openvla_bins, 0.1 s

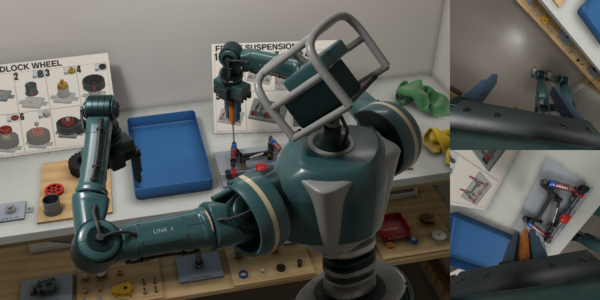R 25 -107 1970, 4 81 58, 76 35 -54, 20. L -252 85 1458, 4 81 58, 79 -38 49, 110. Base. Camera 1213, -3 -81 -58

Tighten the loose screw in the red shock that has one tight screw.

128 128 129 130 165 154 35 128 128 128 128 128 128 255 128 128 128
